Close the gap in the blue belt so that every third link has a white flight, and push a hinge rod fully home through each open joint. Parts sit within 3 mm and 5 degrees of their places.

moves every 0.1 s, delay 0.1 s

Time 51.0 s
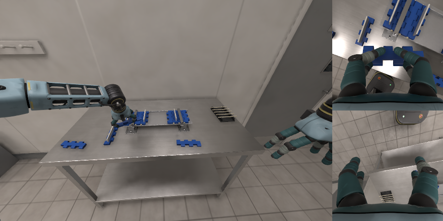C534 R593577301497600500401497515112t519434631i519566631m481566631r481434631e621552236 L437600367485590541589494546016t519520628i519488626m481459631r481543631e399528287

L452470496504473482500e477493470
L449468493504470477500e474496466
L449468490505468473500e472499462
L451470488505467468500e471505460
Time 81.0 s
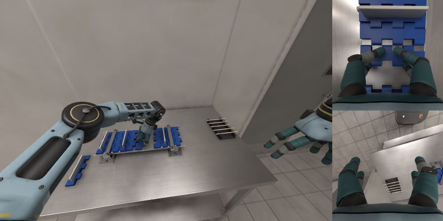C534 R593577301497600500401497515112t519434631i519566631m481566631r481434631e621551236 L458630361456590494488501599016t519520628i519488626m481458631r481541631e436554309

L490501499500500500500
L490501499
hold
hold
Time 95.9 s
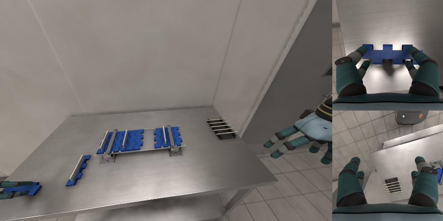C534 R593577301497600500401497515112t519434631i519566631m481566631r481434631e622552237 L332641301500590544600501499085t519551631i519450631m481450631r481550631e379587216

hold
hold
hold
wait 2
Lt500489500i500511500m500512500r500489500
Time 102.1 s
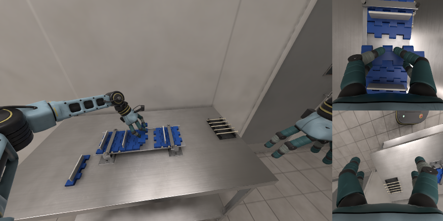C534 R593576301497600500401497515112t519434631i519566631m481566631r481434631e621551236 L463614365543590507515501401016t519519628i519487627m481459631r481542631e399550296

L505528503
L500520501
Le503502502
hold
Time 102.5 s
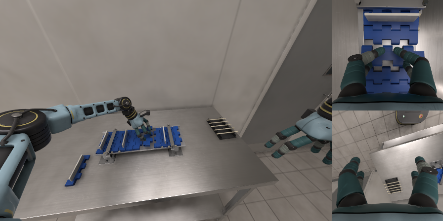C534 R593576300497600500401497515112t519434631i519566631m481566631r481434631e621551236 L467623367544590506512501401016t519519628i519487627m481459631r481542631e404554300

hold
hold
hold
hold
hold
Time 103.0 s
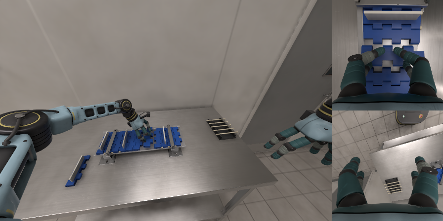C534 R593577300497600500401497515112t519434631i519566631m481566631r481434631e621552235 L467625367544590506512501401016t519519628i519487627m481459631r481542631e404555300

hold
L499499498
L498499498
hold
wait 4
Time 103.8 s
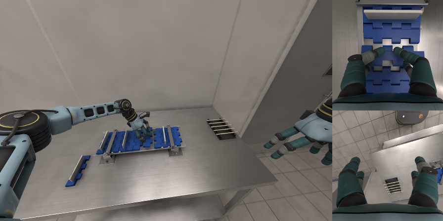C534 R593577300497600500401497515112t519434631i519566631m481566631r481434631e621552236 L467625367544590506512501401016t519519628i519487627m481459631r481542631e404555299

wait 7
L500501499
L500504499
L500505500
L500506500
L500505500
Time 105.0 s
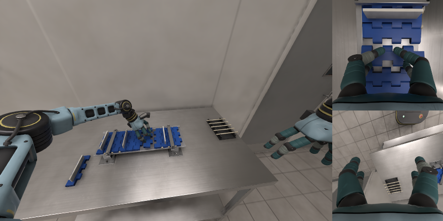C534 R593577301497600500401497515112t519434631i519566631m481566631r481434631e621552236 L467626367544590506512501401016t519519628i519487627m481459631r481542631e404555300

L501505499
L501506499
L500506499
L500506500
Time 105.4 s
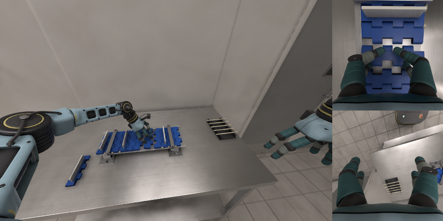C534 R593577300497600500401497515112t519434631i519566631m481566631r481434631e621552236 L468629367544590506512501401016t519519628i519487627m481459631r481542631e405556300

L500504502
L502502502
L504501502
L506501501500500500500
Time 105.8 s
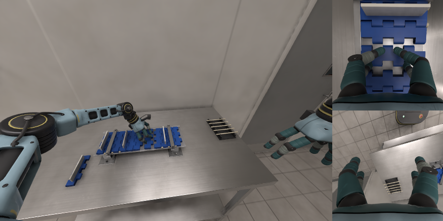C534 R593577301497600500401497515112t519434631i519566631m481566631r481434631e621552236 L468630368544590506512501401016t519519628i519487627m481459631r481542631e406558301

L507501501m500524497
L507500501
L507500501
L507500501
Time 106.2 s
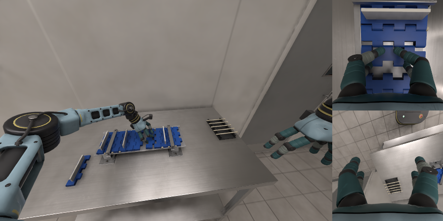C534 R593577301497600500401497515112t519434631i519566631m481566631r481434631e621552236 L470630369544590506512501401016t519519628i519487627m481460631r481542631e408558302

L506500501
L504500501
hold
L501500500
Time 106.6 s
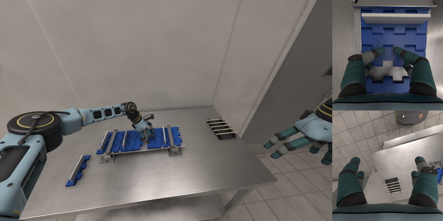C534 R593577301497600500401497515112t519434631i519566631m481566631r481434631e621552236 L472630369544590506512501401016t519519628i519487627m481460631r481543631e409558303

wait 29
L500500499500500500500
hold
hold
hold
Lt500501500i500499500m500523497r500475497
Lt500509502i500490503m500514499r500483499
Lt500522504i500473505m500499501r500498501
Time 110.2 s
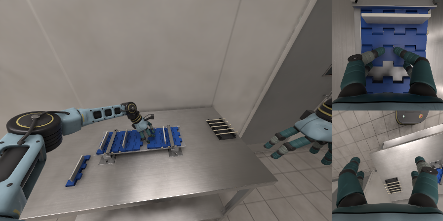C534 R593577301497600500401497515112t519434631i519566631m481566631r481434631e621552236 L472630369543590506512501401017t519520628i519487627m481460631r481543631e409558302

Lt500528502i500465503m500490500r500507500
Lt500522500i500472501m500489500r500508500
Lm500489500r500508500
Lt500504500m500492500
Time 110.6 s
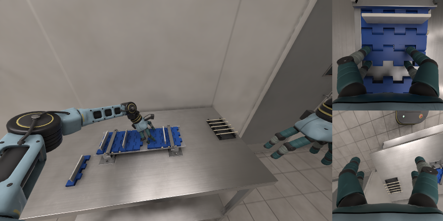C534 R593577301497600500401497515112t519434631i519566631m481566631r481434631e621552236 L472630369543590506512501401078t519548631i519454631m481452631r481549631e409558302

Li500497500m500494500r500504500
L499498499m500496499
L497491499m500498499
L494483499m500499499r500499500
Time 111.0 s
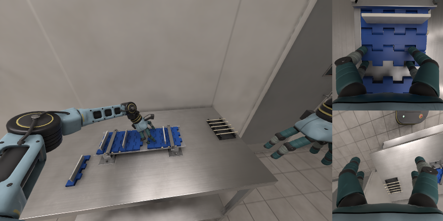C534 R593577301497600500401497515112t519434631i519566631m481566631r481434631e621552236 L472630369544590506512501401084t519550631i519450631m481447631r481553631e409558302

L493473498r500498500
L493468497500498500500m500501500
L490471494499489501500m500503501r500498500
L485478491498478502500
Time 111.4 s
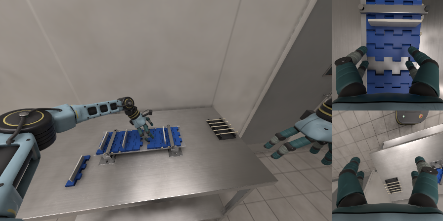C534 R593577300497600500401497515112t519434631i519566631m481566631r481434631e621552235 L470621368543590507514501401084t519550631i519450631m481446631r481552631e406555301

L476485486498463503500
L468490481497452504500
L463494477497446504500m500501500e469483472
L461496476496443503500e472492475
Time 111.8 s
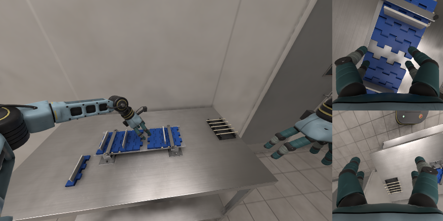C534 R593577300497600500401497515112t519434631i519566631m481566631r481434631e621552235 L461617364533592522554500416084t519550631i519450631m481449631r481551631e398547294

L464497479495442502500e478502480
L466498482494441501500
L467499483493441500500
L466499483493440500500
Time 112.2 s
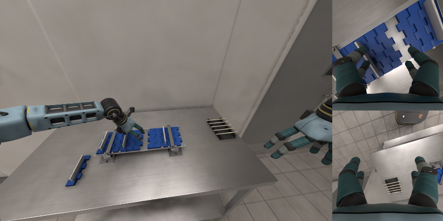C534 R593577301497600500401497515112t519434631i519566631m481566631r481434631e621551236 L449615358513594532595498468084t519550631i519450631m481450631r481551631e389546286

L465500482493440500500e496503497
L463500482493440500500
L462500482492440500500
L461500482493440500500
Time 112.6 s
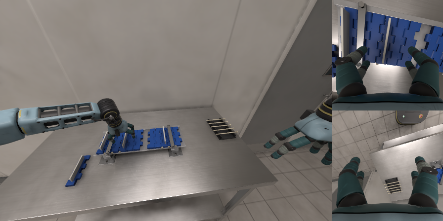C534 R593577301497600500401497515112t519434631i519566631m481566631r481434631e621552236 L437616352493596527593497536084t519550631i519450631m481450631r481551631e386546284

L461501481494440499500
L461501480495440497500
L461500480497440495500e490504488
L461499480498440494500e488505485
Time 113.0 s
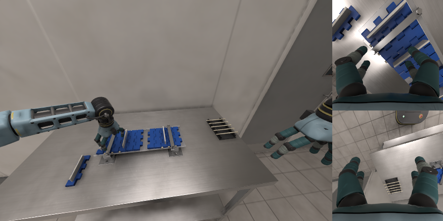C534 R593577301497600500401497515112t519434631i519566631m481566631r481434631e621552236 L425616346483598514556498583084t519550631i519450631m481450631r481551631e384548281

L461499480499440494500e486507482
L462499480500440494500e485510479
L462500480500440494500e485511477
L463501481500440494500
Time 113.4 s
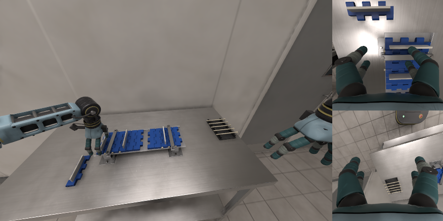C534 R593577301497600500401497515112t519434631i519566631m481566631r481434631e621552236 L411616339487599501480497598084t519550631i519450631m481450631r481551631e379551275

L465503483500440494500
L466507483500441494500
L461512481502441495500
L457516478504443496500
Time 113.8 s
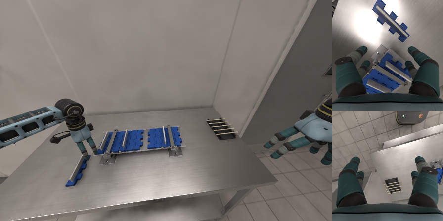C534 R593577301497600500401497515112t519434631i519566631m481566631r481434631e621552236 L400617333496600496422500562084t519550631i519450631m481450631r481551631e374556266

L458521478505445498500
L464524480504450499500
L474522485503460500500
L482516489502471500500
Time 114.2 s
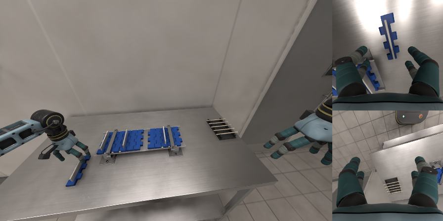C534 R593577301497600500401497515112t519434631i519566631m481566631r481434631e622552236 L388623328501600499401501511084t519550631i519450631m481450631r481551631e371563254

L490509494502483500500
hold
hold
hold
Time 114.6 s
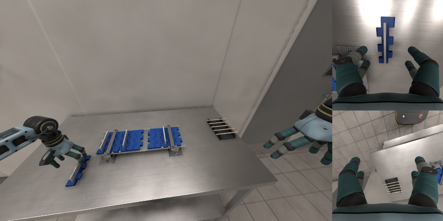C534 R593577301497600500401497515112t519434631i519566631m481566631r481434631e621552236 L383628325501600502401501484084t519550631i519450631m481450631r481551631e370565249

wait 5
L501500498
hold
L501500499
L501499499
hold
hold
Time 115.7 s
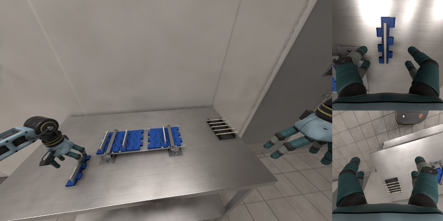C534 R593577301497600500401497515112t519434631i519566631m481566631r481434631e621552236 L383628325501600502401501484084t519550631i519450631m481450631r481551631e370565249

L501501499t500499500i500501500r500499500
L504510497499501500500t500488500i500512500m500511500r500488500
L506520496
L506524496t500489500i500511500m500511500r500489500
L504522497500501500500t500488500i500511500m500511500r500488500
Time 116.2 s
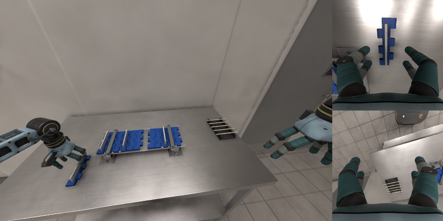C534 R593577301497600500401497515112t519434631i519566631m481566631r481434631e621552236 L384631325501600501401501485068t519541631i519457631m481457631r481543631e370565250

L502520497t500488500i500512500m500511500r500488500
L501516498t500493500i500511500m500512500r500489500
L501511498t500495500i500505500m500505500r500495500
Li500504500m500505500r500496500
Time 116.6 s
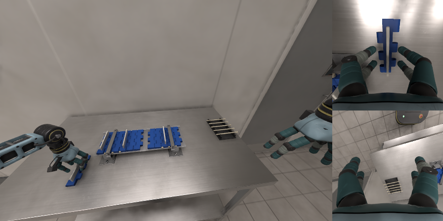C534 R593577301497600500401497515112t519434631i519566631m481566631r481434631e621552236 L385638324501600501401501486043t519529631i519470631m481469632r481530631e370565251

Lt500495499i500507499m500506499r500493499
Lt500499500i500501500m500502500r500499500
Li500501500m500501500r500499500
Li500499500r500501500
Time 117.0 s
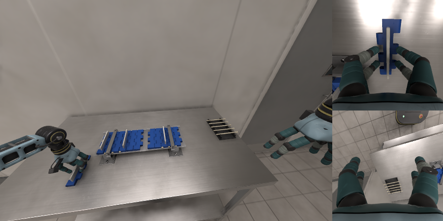C534 R593577301497600500401497515112t519434631i519566631m481566631r481434631e621552236 L385640324501600501401501486035t519526631i519474631m481474631r481526631e370565251

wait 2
Lt500494500i500505500m500506500r500495500
hold
Lt500494500i500505500m500506500r500495500
Lt500494500i500505500m500506500r500495500
Lt500494500i500505500m500506500r500495500
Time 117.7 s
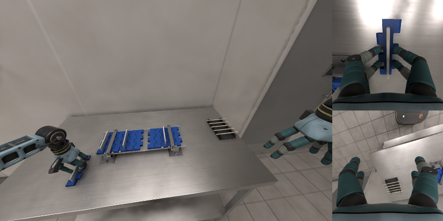C534 R593577301497600500401497515112t519434631i519566631m481566631r481434631e621552236 L385640324501600501401501486024t519519631i519479631m481480631r481521631e370565251

Lt500494500i500505500m500506500r500495500
Lt500494500i500505500m500506500r500495500
Lt500494500i500505500m500506500r500495500
Lt500494500i500505500m500506500r500495500
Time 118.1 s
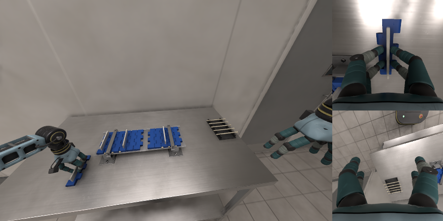C534 R593577301497600500401497515112t519434631i519566631m481566631r481434631e621552236 L385640324501600501401501486010t519512631i519485631m481487631r481515631e370565251

Lt500494500i500505500m500506500r500495500
Lt500499500i500505500m500506500r500495500
Li500501500m500500499r500495500
Lt500494497i500507497m500507496r500494497
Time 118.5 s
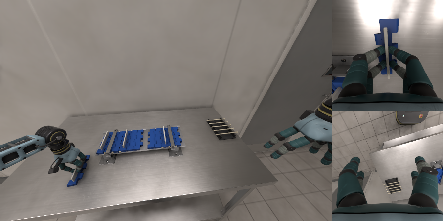C534 R593577301497600500401497515112t519434631i519566631m481566631r481434631e621552236 L385640324501600501401501486003t519508632i519488632m481491632r481511631e370565251

Lt500485493i500518491m500519490r500483491
L500496499t500479488i500528483m500530482r500473483
L499489500t500478488i500530481m500531480r500471482
L499483500t500479488i500530481r500472482
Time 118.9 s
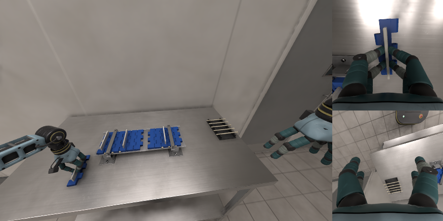C534 R593577301497600500401497515112t519434631i519566631m481566631r481434631e622552236 L385639324501600501401501486000t519506631i519490631m481493631r481509631e370565251

L500481499
L500484499
hold
hold
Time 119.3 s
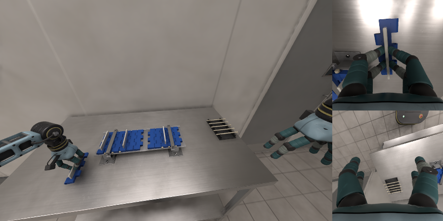C534 R593577301497600500401497515112t519434631i519566631m481566631r481434631e621552236 L385634324501600501401501486000t519506631i519490631m481493631r481508630e370565250

hold
hold
L504487501
L509475503
L519461509
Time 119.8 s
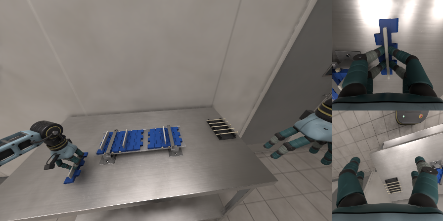C534 R593577301497600500401497515112t519434631i519566631m481566631r481434631e622552236 L385633325501600501401501486000t519506631i519490631m481493631r481508630e370565250

L530455514
L540456520
L546463523
L552473526500501500500
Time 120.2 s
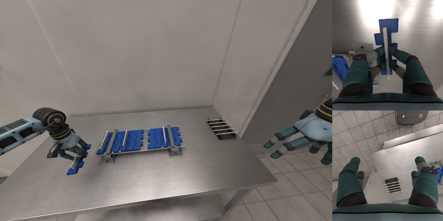C534 R593577301497600500401497515112t519434631i519566631m481566631r481434631e622552236 L394619329501600501401501486000t519506631i519490631m481493631r481508630e371562256

L557481527
L560489528
L561495528e528479547
L561499529
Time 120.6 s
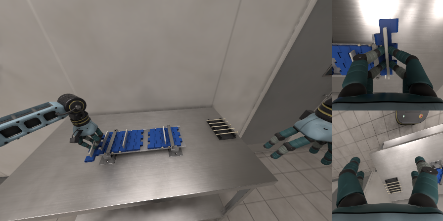C534 R593577301497600500401497515112t519434631i519566631m481566631r481434631e621552236 L409612337500600501401500487000t519506631i519490631m481493631r481508630e376555270

L560500529
L560500529501501499500
L560500529t500480489i500530481
L560500530
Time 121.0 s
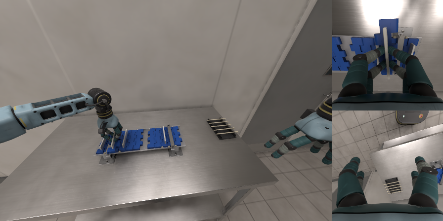C534 R593576301497600500401497515112t519434631i519566631m481566631r481434631e621551236 L432611348500600500401500487000t519506631i519490631m481493631r481508630e388548286

L560501529
L558502529
L554504527502501500500
L542511521
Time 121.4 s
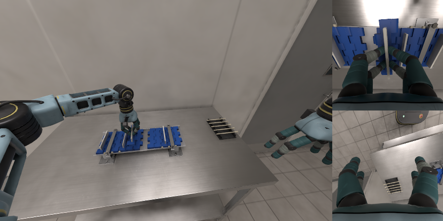C534 R593576301497600500401497515112t519434631i519566631m481566631r481434631e621551236 L452611358500600500401500487000t519506631i519490631m481493631r481508630e405547299

L529519513
L514525506
L505525501501500499500
L500518499
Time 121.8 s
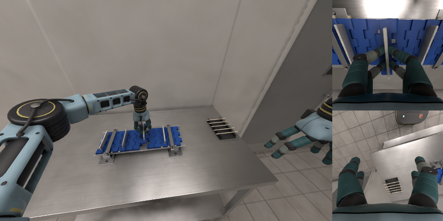C534 R593576300497600500401497515112t519434631i519566631m481566631r481434631e621551236 L464616364500600501401500488000t519506631i519490631m481493631r481508630e416550304

hold
hold
hold
hold
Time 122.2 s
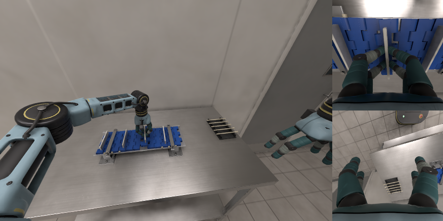C534 R593576300497600500401497515112t519434631i519566631m481566631r481434631e621551236 L464621364501600501401501488000t519506631i519490631m481493631r481508630e417552305

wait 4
L498499499t500481490i500531480m500530481
hold
hold
hold
L498500497500504500500
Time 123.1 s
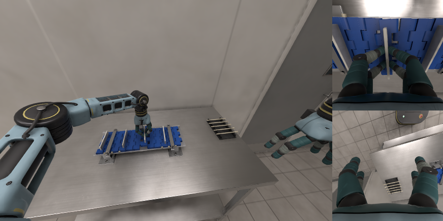C534 R593576300497600500401497515112t519434631i519566631m481566631r481434631e621551236 L464621364501600502401501488000t519506631i519490631m481493631r481508630e416552305

L497501497500507500500
L497501497500507500500
hold
hold
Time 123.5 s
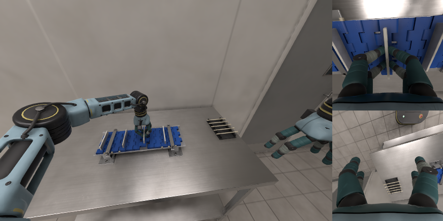C534 R593576300497600500401497515112t519434631i519566631m481566631r481434631e621551236 L463621364501600501400501495000t519506631i519490631m481493631r481508630e416552304

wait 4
L500500499
L500502499
L501503499
L501504498
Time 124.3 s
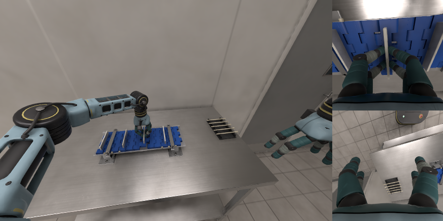C534 R593576300497600500401497515112t519434631i519566631m481566631r481434631e621551236 L464622364501600501400501495000t519506631i519490631m481493631r481508630e416552304

L501504497
L500503496
L499503496
L499503497
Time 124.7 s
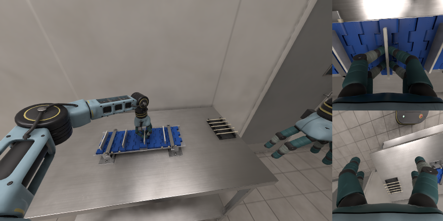C534 R593576300497600500401497515112t519434631i519566631m481566631r481434631e621551236 L464623363501600501400501495000t519506631i519490631m481493631r481508630e416553305

L499504498
L499504499
L499505500
L499505500
